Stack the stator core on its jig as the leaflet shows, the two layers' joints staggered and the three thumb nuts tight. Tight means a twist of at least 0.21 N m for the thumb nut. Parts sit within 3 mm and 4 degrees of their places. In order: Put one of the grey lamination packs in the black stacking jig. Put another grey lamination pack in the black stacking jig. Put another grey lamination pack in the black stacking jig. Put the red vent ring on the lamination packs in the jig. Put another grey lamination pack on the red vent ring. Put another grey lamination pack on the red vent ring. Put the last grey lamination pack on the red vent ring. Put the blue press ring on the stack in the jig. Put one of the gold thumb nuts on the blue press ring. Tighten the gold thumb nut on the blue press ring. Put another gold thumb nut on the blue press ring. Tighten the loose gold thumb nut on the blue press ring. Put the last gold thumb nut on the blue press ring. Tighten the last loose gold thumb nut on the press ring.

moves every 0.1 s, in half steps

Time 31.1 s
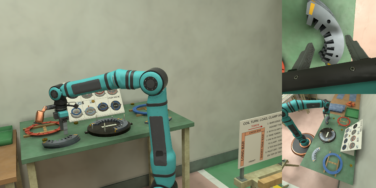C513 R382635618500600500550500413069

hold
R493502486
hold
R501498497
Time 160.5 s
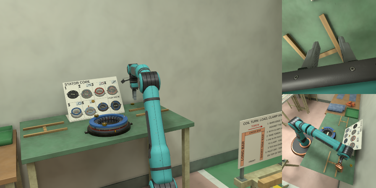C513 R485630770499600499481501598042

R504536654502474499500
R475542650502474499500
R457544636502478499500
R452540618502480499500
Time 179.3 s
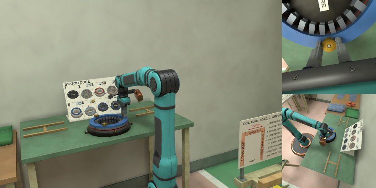C513 R466637686499600500464500593029

R502498499499640498500
R502498499499640498500
R502498499499640498500
R501498497500640500500
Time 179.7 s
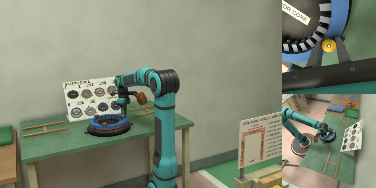C513 R466637686500600500543500591029

R501498497500630500500
R501498497500592500500
hold
hold
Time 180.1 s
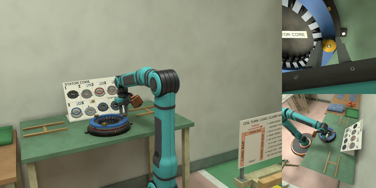C513 R466637686500600500580500559029

hold
hold
R501498497500500500510
hold
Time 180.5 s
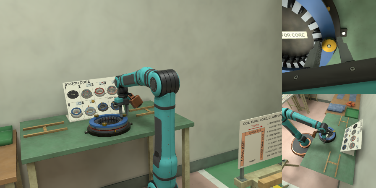C513 R466637686500600500581500559039

hold
hold
hold
R500498500500472500500
R502496499500428500500
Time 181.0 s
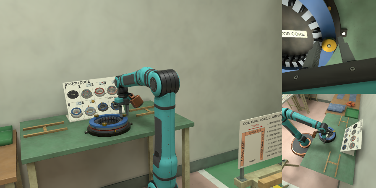C513 R466637686500600500576500565039

R502498499500388500500
R501498497500366500500
R499498498500360500500
R499498498500358500500
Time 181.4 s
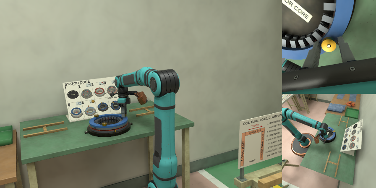C513 R466637686500600500512500599039

R501498497500358500500
R501498497500358500500
R501498497503358501500
R501498497503358501500
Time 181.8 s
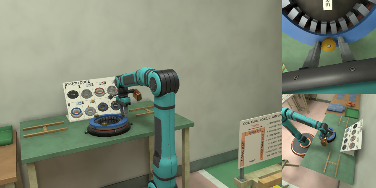C513 R466637686500600500436500577039

R501498497501358502500
R501496497500358500500
R500498500500358500500
R500498500501358502500
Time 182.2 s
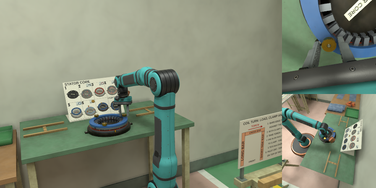C513 R466637686501600500400501506039

R501498497501358502500
R501498497501360502500
R501498497500360500500
R502498499500358500500
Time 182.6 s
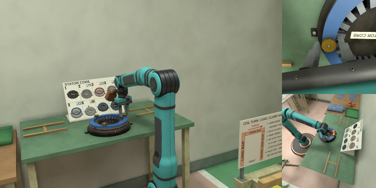C513 R466637686500600500427500432039

R502498499500358500500
R502496499498358501500
R499498498498358501500
R499498498498358501500
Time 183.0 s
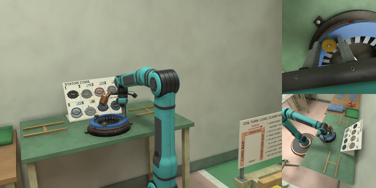C513 R466637686500600500500500400039

R499498498500358500500
R501498497500358500500
R502498499500358500500
R502498499498358501500
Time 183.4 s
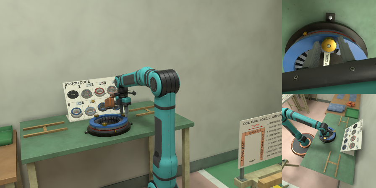C513 R466637686500600500573500432039

R500498500498358501500
R499498498500358500500
R501498497500364500500
R501498497500394500500
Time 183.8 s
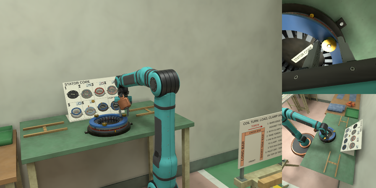C513 R466637686499600500600501505039

R502498499499432498461
R500498500501466497500
hold
hold
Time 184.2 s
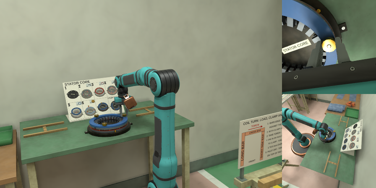C513 R466637686500600500596500527027

R501498497500506500500
R501498497500544500500
R501498497500588500500
R501498497500622500500
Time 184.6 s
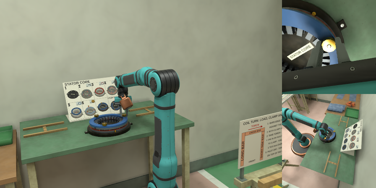C513 R466637686500600500600500498027

R501498497500636500500
R501498497500638500500
R501498497500640500500
R501498497500640500500
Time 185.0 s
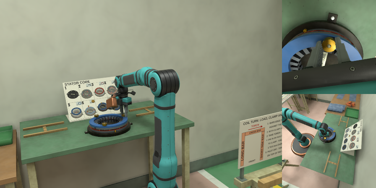C513 R466637686500600500568500427027

R501498497500640500500
R501498497500640500500
R501498497500640500500
R501498497500640500500
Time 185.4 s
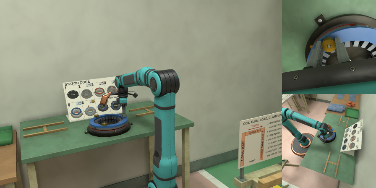C513 R466637686500600500494500400027

R499498498500640500500
R500498500500640500500
R500498500500640500500
R500498500500640500500
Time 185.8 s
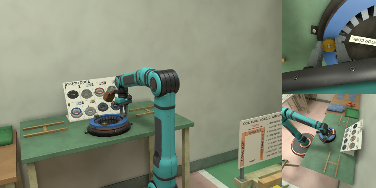C513 R466637686500600500424500435027

R500498500500640500500
R502498499500640500500
R502498499500640500500
R502498499500640500500
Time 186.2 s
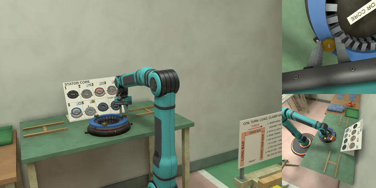C513 R466637686500600500400500510027

R502498499500640500500
R502498499500640500500
R502498499500642500500
R502498499500642500500
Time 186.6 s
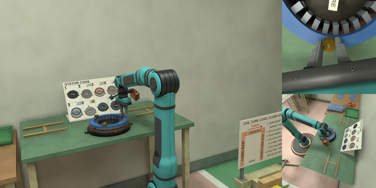C513 R466637686500600500438500579027

R502498499500640500500
R502498499500640500500
R502498499500640500500
R502498499500640500500
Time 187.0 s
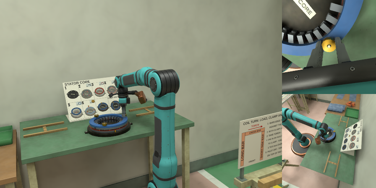C513 R466637686500600500514500599027

R502498499500640500500
R502498499500640500500
R502498499500612500500
R502498499500568500500
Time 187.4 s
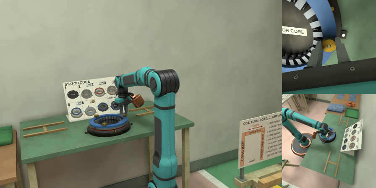C513 R466637686500600500577500564027

R502498499500530500500
hold
hold
hold
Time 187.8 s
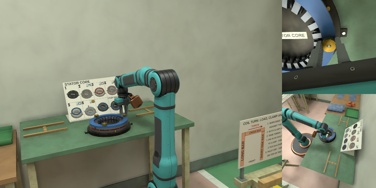C513 R466637686500600500582500558027

R501498497500500500512
hold
hold
hold
R502498499500488500500
